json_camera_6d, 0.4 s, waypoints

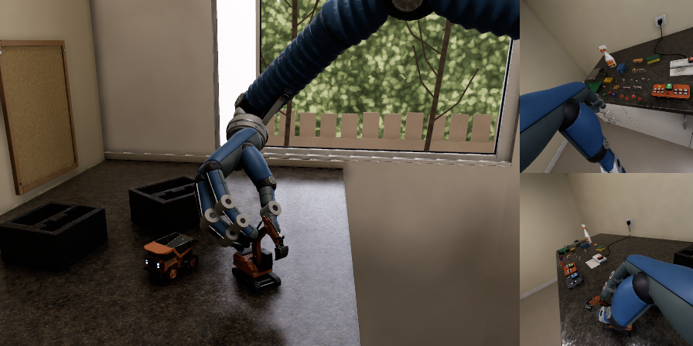R -5 96 800, 41 83 -37, -82 16 -55, 25, tips 27 48 198, 37 99 200, 7 99 199, -22 94 194. L 313 130 70, 0 96 28, 80 -17 57, 154, tips 26 17 196, 37 -167 198, 7 -168 200, -22 -169 194. Camera 426, 0 -96 -28
{"right": {"position": [-0.005, 0.096, 0.800], "rotation": [0.401, -0.536, -0.743, -0.817, 0.157, -0.555], "gripper": 0.025, "thumb": [0.027, 0.048, 0.198], "index": [0.037, 0.099, 0.200], "middle": [0.007, 0.099, 0.199], "ring": [-0.022, 0.094, 0.194]}, "left": {"position": [0.313, 0.130, 0.070], "rotation": [-0.596, -0.222, 0.772, 0.803, -0.167, 0.572], "gripper": 0.154, "thumb": [0.026, 0.017, 0.196], "index": [0.037, -0.167, 0.198], "middle": [0.007, -0.168, 0.200], "ring": [-0.022, -0.169, 0.194]}}

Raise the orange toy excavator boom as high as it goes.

{"right": {"position": [-0.007, 0.089, 0.800], "rotation": [0.400, -0.534, -0.745, -0.819, 0.156, -0.552], "gripper": 0.043, "thumb": [0.027, 0.038, 0.198], "index": [0.037, 0.111, 0.200], "middle": [0.007, 0.112, 0.199], "ring": [-0.022, 0.112, 0.193]}, "left": {"position": [0.313, 0.130, 0.070], "rotation": [-0.596, -0.223, 0.772, 0.803, -0.166, 0.572], "gripper": 0.154, "thumb": [0.026, 0.017, 0.196], "index": [0.037, -0.167, 0.198], "middle": [0.007, -0.168, 0.200], "ring": [-0.022, -0.169, 0.194]}}
